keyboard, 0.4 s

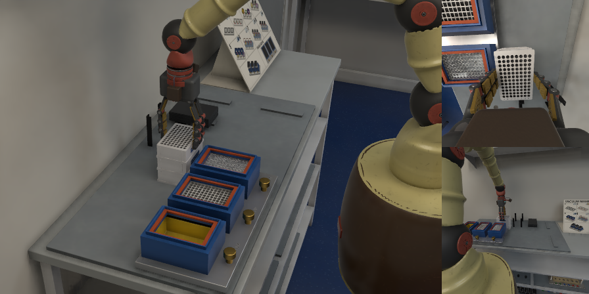R -83 766 1260, 0 100 0, -94 0 33, 81. Base. Camera 1752, 2 53 85, 100 -3 0

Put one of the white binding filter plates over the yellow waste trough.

> r19 x6
